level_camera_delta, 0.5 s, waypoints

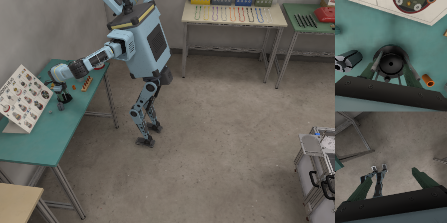R -423 1115 2234, 0 100 -1, 34 1 94, 110. L -800 1254 1475, 0 100 0, 4 0 100, 65. Base. Camera 2107, -1 70 72, 100 2 0

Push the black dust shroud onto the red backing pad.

R500500500 L527454572500493500490 B500500500
